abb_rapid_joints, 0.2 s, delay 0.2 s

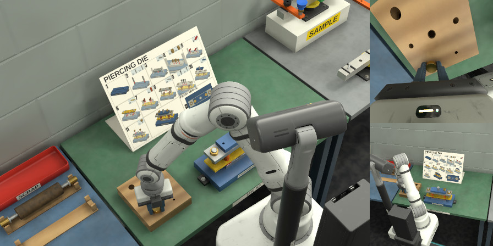R joints -48 22 126 0 32 66, 332 307 55, 0 0 -100, -30 -95 0, 27. Torso joints 466. Base. Camera -519 674 1556, 56 -33 -76, -55 -83 -5
MoveAbsJ [-48.4,21.8,126.5,0.1,31.9,66.0], vmax, fine, tool0;
g_MoveTo 26.8;
Set_torso [465.7];
Set_base [0.0,0.0,0.0];

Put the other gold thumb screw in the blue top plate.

MoveAbsJ [-48.0,18.1,126.0,0.1,36.0,63.1], vmax, fine, tool0;
g_MoveTo 18.5;
Set_base [-0.1,0.0,0.0];
